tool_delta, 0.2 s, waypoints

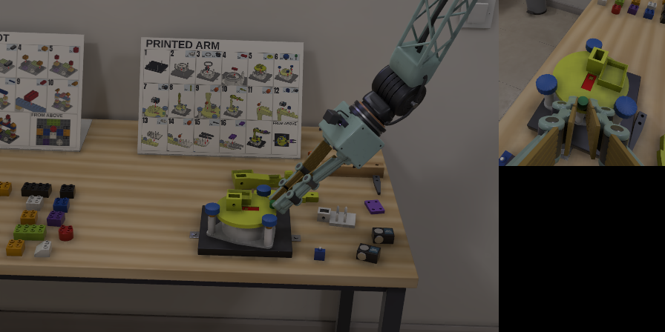R 105 919 1534, -68 71 -18, -25 0 97, 14. Base. Camera 1813, 2 48 88, 100 -4 0

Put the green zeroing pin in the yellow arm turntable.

R500500500500500500515 B500500500
